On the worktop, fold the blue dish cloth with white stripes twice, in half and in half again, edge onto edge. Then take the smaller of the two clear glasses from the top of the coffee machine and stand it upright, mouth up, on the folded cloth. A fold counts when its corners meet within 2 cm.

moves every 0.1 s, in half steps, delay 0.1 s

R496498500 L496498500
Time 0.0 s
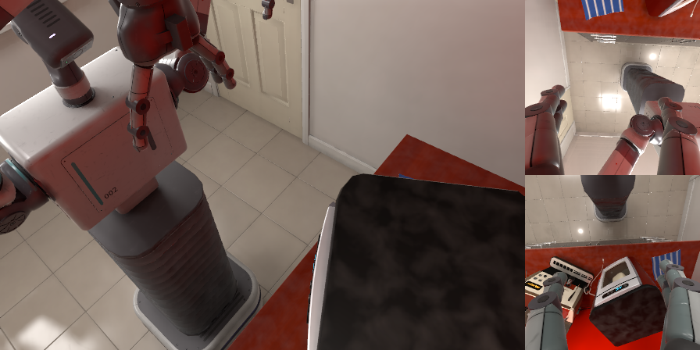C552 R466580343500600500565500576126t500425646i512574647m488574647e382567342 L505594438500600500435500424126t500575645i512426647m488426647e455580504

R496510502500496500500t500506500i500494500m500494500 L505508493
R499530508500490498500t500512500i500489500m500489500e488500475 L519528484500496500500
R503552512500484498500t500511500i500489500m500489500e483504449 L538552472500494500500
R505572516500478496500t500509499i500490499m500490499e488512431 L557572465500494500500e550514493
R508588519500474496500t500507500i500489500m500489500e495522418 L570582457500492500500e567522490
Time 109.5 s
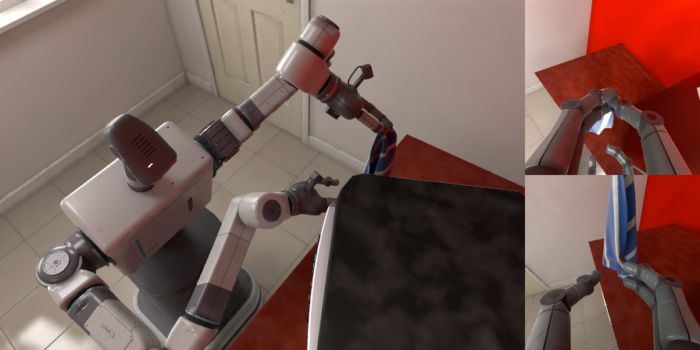C552 R529691386578541548552500415030t500476645i512523647m488523647e429704289 L551651397576563486508470405000t500503646i512496646m488495648e516666482

hold
hold
R508482499509494489500t500496500i500503500m500504500
R518468500516490478500t500491500i500509500m500509500e494534499
R526460498521486470500t500488500i500512500m500512500e494544501
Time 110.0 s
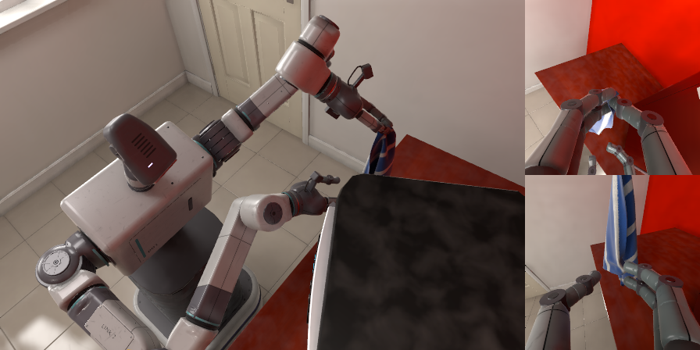C552 R531689387578535551555501416034t500474645i512525647m488525647e429706289 L551651397576563486508470405000t500503646i512496646m488495648e515666482

R528456499525484466500e497550506
R526464502521486470500e501544514
R521472506514492481500
R520480516507496489500
R518490524
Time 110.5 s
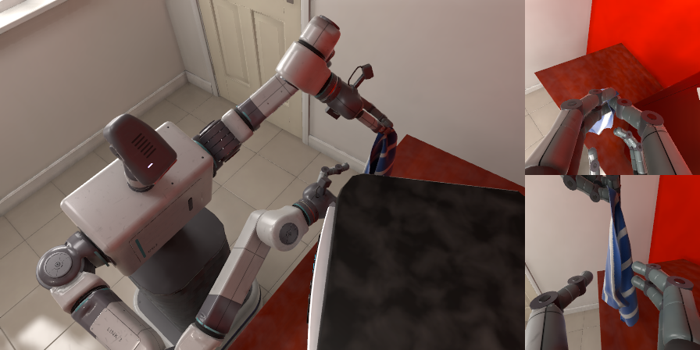C552 R538680388577508563563501422055t500463645i512535647m488535647e429715291 L551651397576563486508470405000t500503646i512496646m488495648e515666482

R513494527
R502496526
R496498526
R492498527
R490496527
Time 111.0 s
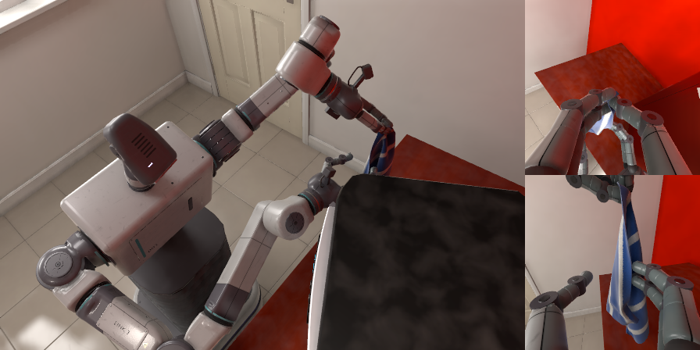C552 R541679395577507563564500423055t500463645i512535647m488535647e433717297 L551651397576563486508470405000t500503646i512496646m488495648e515666482

R492496525
R493496515
hold
hold
hold
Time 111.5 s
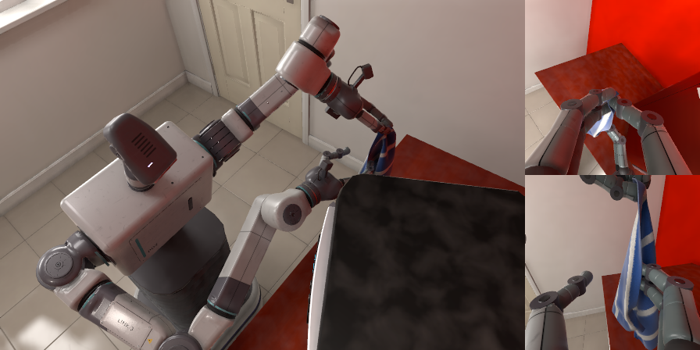C552 R540679399577507563563500423055t500463645i512535647m488535647e435718300 L551651397576563486508470405000t500503646i512496646m488495648e515666482

hold
hold
hold
hold
hold
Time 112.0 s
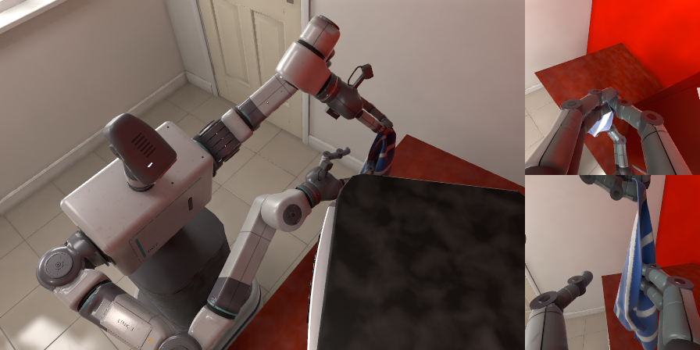C552 R540679399577507563563500423055t500463645i512535647m488535647e435718300 L551651397576563486508470405000t500503646i512496646m488495648e515666482

hold
hold
hold
hold
hold
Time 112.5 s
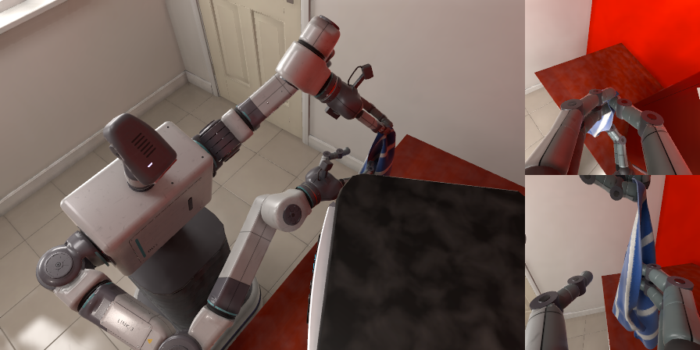C552 R540679399577507563563500423055t500463645i512535647m488535647e435718300 L551651397576563486508470405000t500503646i512496646m488495648e515666482

hold
hold
hold
hold
hold
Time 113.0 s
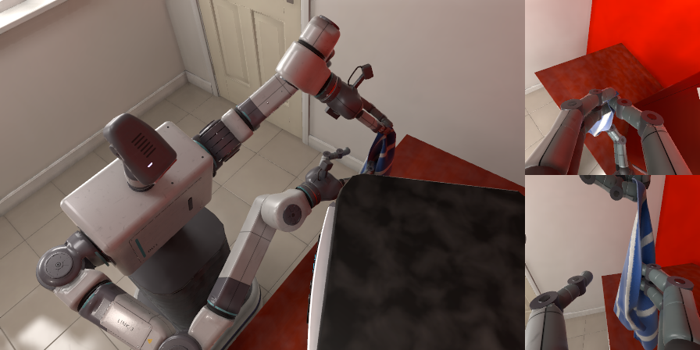C552 R540679399577507563563500423055t500463645i512535647m488535647e435718300 L551651397576563486508470405000t500503646i512496646m488495648e515666482

hold
hold
hold
hold
hold
